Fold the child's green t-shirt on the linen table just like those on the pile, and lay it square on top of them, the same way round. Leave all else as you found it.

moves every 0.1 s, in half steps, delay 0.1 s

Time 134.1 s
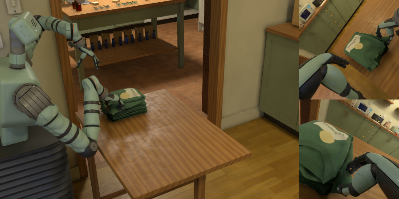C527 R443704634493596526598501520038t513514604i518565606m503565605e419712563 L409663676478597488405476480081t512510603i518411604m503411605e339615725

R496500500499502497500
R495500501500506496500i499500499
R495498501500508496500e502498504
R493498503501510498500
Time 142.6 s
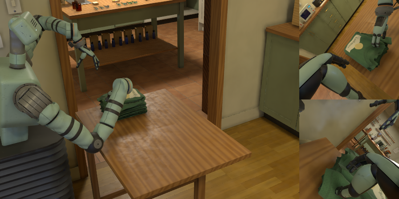C527 R441702639492598517456481588046t513510605i518568605m504568605e426706564 L409663675478597488405476480081t512510603i518411604m503411605e339615725

R499482497t500512500i500488500m500488500
R499480497t501508499i500495499m500498499
R498480499t502522493i499486496m500493497
R498480499t504533486i499478492m500488496e505494508
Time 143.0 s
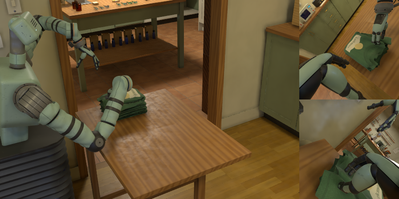C527 R441699639492598517456481588024t513521604i518558605m504559605e428705564 L409663675478597488405476480081t512510603i518411604m503411605e339615725

R499482497t503530486
R499488497t498486505i500509503m500503502
R498494499
R498496499i500509503
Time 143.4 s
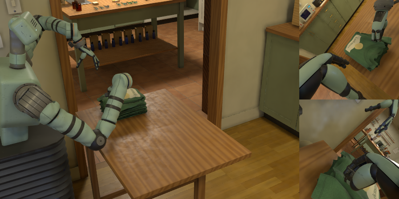C527 R441697639492598517456481588002t513536600i518550603m504552603e429704565 L409663675478597488405476480081t512510603i518411604m503411605e339615725

R499498497t500491502
Re507496492
Re531478465
Re551460442
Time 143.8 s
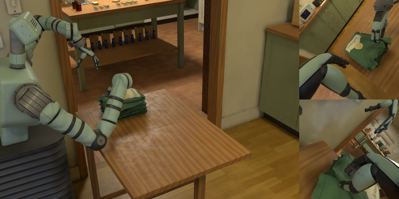C527 R441697639492598517456481588022t513523604i518557605m504557605e430703564 L408663676478597488405476480081t512510603i518411604m503411605e339615725

R499496497e557446436
Re557436441
Re551428447
Re545422452
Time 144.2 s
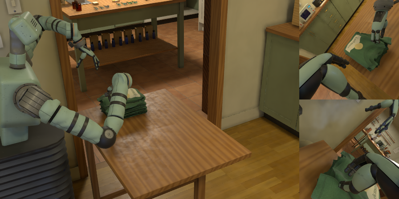C527 R441697639492598516456482588022t513522604i518557606m504557605e442692551 L409663675478597488405476480081t512510603i518411604m503411605e339615725

Re541416459
Re528436473
hold
hold
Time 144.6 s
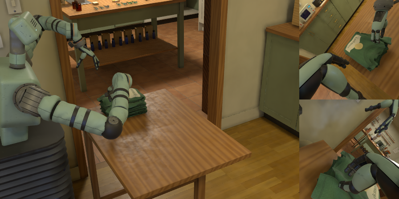C527 R441696639492598516456482588022t513522604i518557606m504557605e450676543 L409663675478597488405476480081t512510603i518411604m503411605e339615725

hold
R494496494503506499500
R490496489504514500500
R487494487506518501500
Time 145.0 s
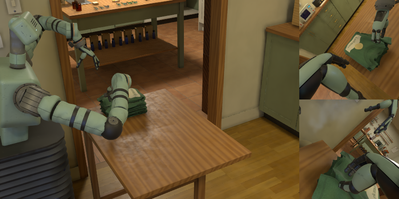C527 R441696638492598519460480590022t513522604i518557606m504557605e450676540 L409663675478597488405476480081t512510603i518411604m503411605e339615725

R487494487508518502500
R488494486509520501500
R485496486509522501500
R485496486508524502500
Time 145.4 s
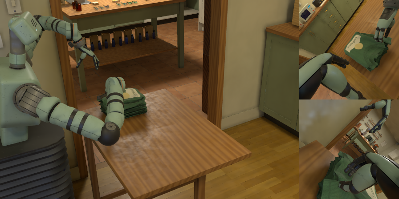C527 R438696636495597525473475593022t513522604i518557606m504557605e448677535 L409663675478597488405476480081t512510603i518411604m503411605e339615725

R486496485509524501500
R486496485509526501500
R485496486509528501500
R487498487509526501500
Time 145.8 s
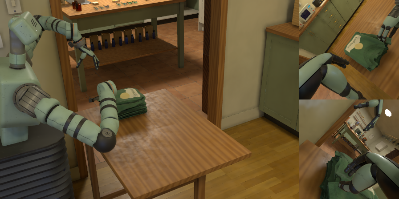C527 R436695633499595532492468594022t513522604i518557606m504557605e445681528 L409663675478597488405476480081t512510603i518411604m503411605e339615725

R487498487511526502500
R487498487511528502500
R488498488509528501500
R490500489510528499500
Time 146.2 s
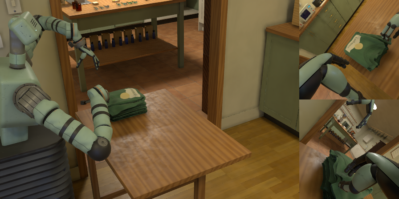C527 R433695631506592539515461591022t513522604i518557606m504557605e438689524 L409663675478597488405476480081t512510603i518411604m503411605e339615725

R491502492509528496500
R491506492509526496500
R491510492508526495500
R492510493508522495500e432572520
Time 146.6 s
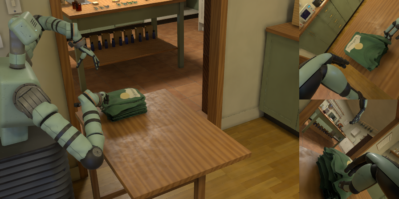C527 R432697629517589543532454583022t513522604i518557606m504557605e429700525 L409663675478597488405476480081t512510603i518411604m503411605e339615725

R492508498508518495500e356624560
R493512496507520497500e281638603
R495514492504522498500e278590609
R495514492504520498500e341536574
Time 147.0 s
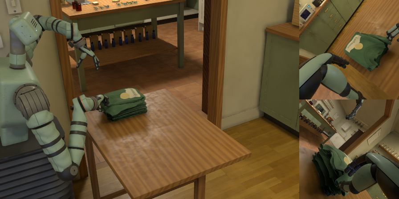C527 R431699628524586545541449576022t513522604i518557606m504557605e402720537 L409663675478597488405476480081t512510603i518411604m503411605e339615725

R496514495505518496500e412510529
R499508497502512497500e458502507
Re486500503
R499498497
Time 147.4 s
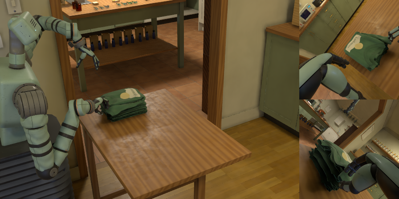C527 R431702628530585543548447570022t513522604i518557606m504557605e378725546 L409663676478597488405476480081t512510603i518411604m503411605e339615725

hold
hold
R498498499503500499500
R498500499504500498500e511500478
R499502497505500496500e520498467
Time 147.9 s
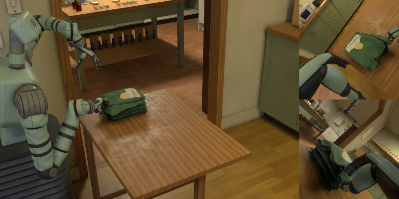C527 R431702628530585544548447569022t513522604i518557606m504557605e377725545 L408663676478597488405476480081t512510603i518411604m503411605e339615725

R501502498508498495500e516498465
R501504498508496495500
R501504498509498494500
R503502499509498494500
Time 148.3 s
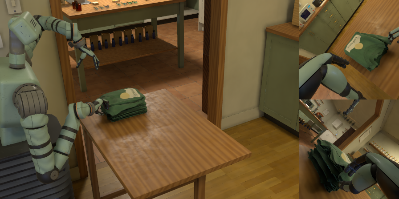C527 R432703628533581549545441567022t513522604i518557606m504557605e380724537 L409663675478597488405476480081t512510603i518411604m503411605e339615725

R503500502508498495500
R504500505507498497500
R506500509
R509498512
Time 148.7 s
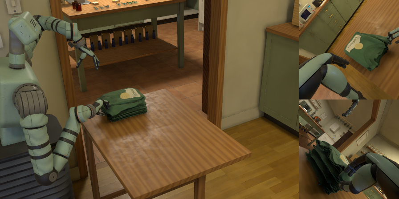C527 R433704629535577553542437565022t513522604i518557606m504557605e381724535 L409663675478597488405476480081t512510603i518411604m503411605e339615725

R511498513
R506498509
hold
hold
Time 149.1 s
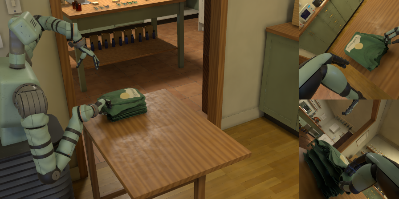C527 R435704632535577553542436565022t513522604i518557606m504557605e382724538 L409663676478597488405476480081t512510603i518411604m503411605e339615725

hold
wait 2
R501498498
hold
R499498497
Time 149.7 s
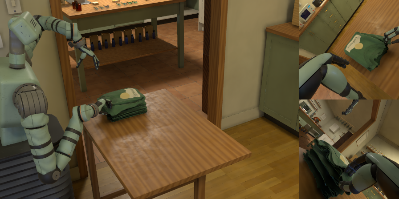C527 R435704632535577553542436565022t513522604i518557606m504557605e383724538 L409663675478597488405476480081t512510603i518411604m503411605e339615725

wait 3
R500498500
R502498501499500502500
R502498501
R502498501
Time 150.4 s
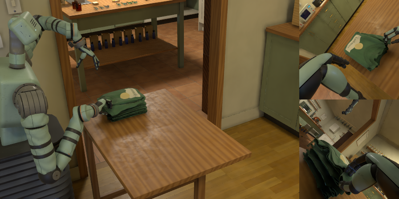C527 R435704632534578553543437565022t513522604i518557606m504557605e383724538 L409663675478597488405476480081t512510603i518411604m503411605e339615725

R502498501498500499500
hold
hold
Rt500503500i500496500m500498500
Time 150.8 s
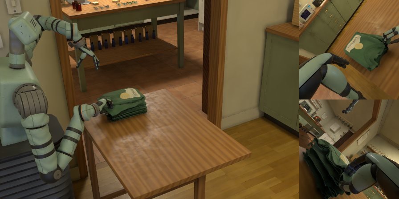C527 R436704632534578552542437566022t513522604i518557606m504557605e384724539 L409663675478597488405476480081t512510603i518411604m503411605e339615725

Rt500505500i500494500m500496500
Rt500505500i500494500
Rt500504500i500494500m500496500
Rt500504500i500494499m500496500
Rt500504500i500494499m500496500
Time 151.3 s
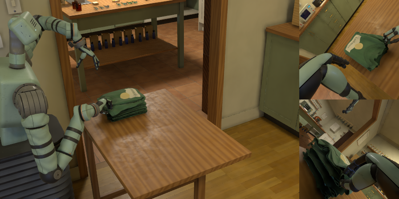C527 R436704632534578552542437565011t513527604i518550606m504552605e384724539 L409663675478597488405476480081t512510603i518411604m503411605e339615725

Rt500504500i500494500m500496500
Rt500504500m500496500
Rt500504500i500495499m500496500
Rt500505500i500494498m500495500
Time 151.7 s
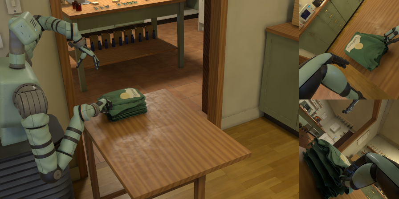C527 R436704632534578552542437565003t513531605i518545606m504548605e384724539 L409663675478597488405476480081t512510603i518411604m503411605e339615725

Rt500506500i500494498m500495500
Rt500507500m500495500
Rt500503499m500494500
Rt500504498i499499500m500495499
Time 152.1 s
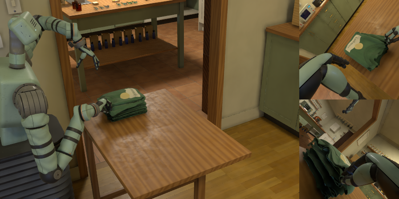C527 R436704632534578552542437565000t513531606i519543606m504544606e384724539 L409663675478597488405476480081t512510603i518411604m503411605e339615725

Rt502523492i498488495m500492496
Rt504537484i497480490m501489493
Rt506546474i496474484m501485490
Rm502486491
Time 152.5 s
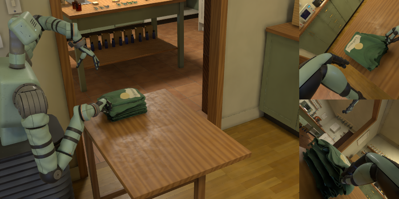C527 R436704632534578552542437565000t512535606i519542606m502541606e384724539 L409663675478597488405476480081t512510603i518411604m503411605e339615725

Rt507541475
hold
hold
hold
R497498498502504501500e501500498
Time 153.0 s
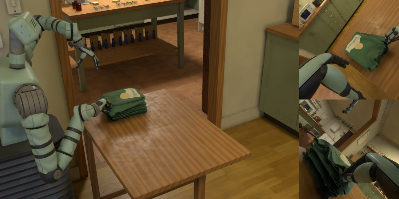C527 R436704632534578552542437566000t512537605i518542606m504542606e384724539 L409663675478597488405476480081t512510603i518411604m503411605e339615725

R491498499502506501500e496500500
R488498500500508500500e491502504
R487498502500508500500e486502508
R489498503500510500500e484502511
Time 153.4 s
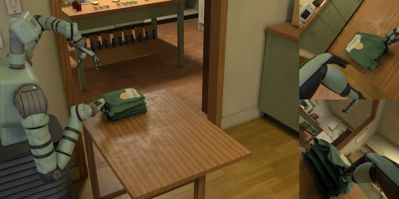C527 R434704632537578551546437563000t512537605i518542606m504542606e382724539 L409663675478597488405476480081t512510603i518411604m503411605e339615725

R488498504501512498500e483502513
R489498507501510498500e483502516
R489496507502510501500e484502518
R489498507500510500500e488502516
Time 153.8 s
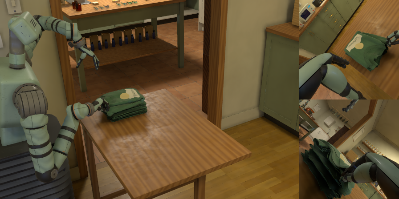C527 R432704634541578548551437558000t512537605i518542606m504542606e378725542 L409663675478597488405476480081t512510603i518411604m503411605e339615725

R491498506500510500500e492502516
R493496508500508500500i496473484e496500514
R494496506500506500500e500500512
R496498502500504500500e500500507
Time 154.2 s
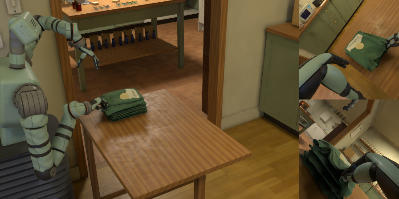C527 R431704636544578545554437556000t512537605i518543606m504542606e376725545 L409663675478597488405476480081t512510603i518411604m503411605e339615725

R497498501e501500503
Re502500501
hold
hold
R501498498e511500497
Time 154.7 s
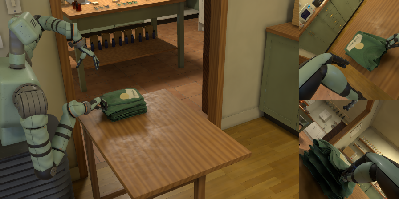C527 R430704636544578545555437555000t512537605i518543606m504542606e376725546 L409663675478597488405476480081t512510603i518411604m503411605e339615725

R503498499e522500495
R504498500e527498493
R507498500500498500500e527498493
R507498500e527498493
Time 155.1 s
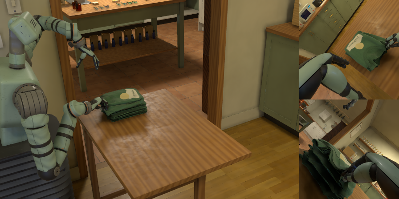C527 R432704636544578545554437555000t512537605i518543606m504542606e381725544 L408663675478597488405476480081t512510603i518411604m503411605e339615725

R507498500502498501500e530498493
R506498501e530496493
R508498502500498500500e527496493
R506500501e519498495
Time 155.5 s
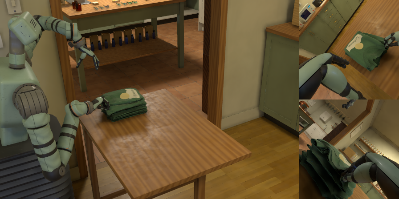C527 R433704637543578546554437556000t512537605i518543606m504541606e386724543 L408663675478597488405476480081t512510603i518411604m503411605e339615725

R504500500500498500500e511500497
hold
hold
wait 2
R501496498
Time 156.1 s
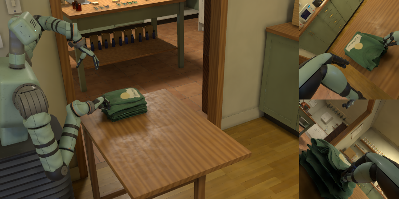C527 R434704637543578546553437557000t512537605i518543606m504542606e389724542 L408663675478597488405476480081t512510603i518411604m503411605e339615725

R501494498
R500492500
R499492497501500498500
R499492497
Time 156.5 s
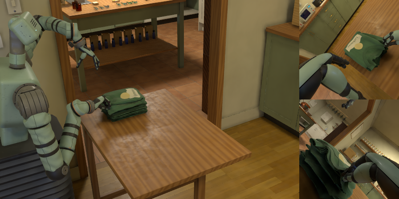C527 R434704637543578546553437557000t512537605i518542606m504542606e389724543 L409663676478597488405476480081t512510603i518411604m503411605e339615725

R499494497500498500500
R502496497
R504496498500498500500
R505496499
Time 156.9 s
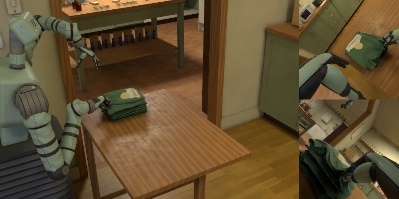C527 R435703637542578547552437557000t512537605i518542606m504542606e390724542 L409663675478597488405476480081t512510603i518411604m503411605e339615725

R505496499501498498500
R505496499501496498500
R505496499
R504498498
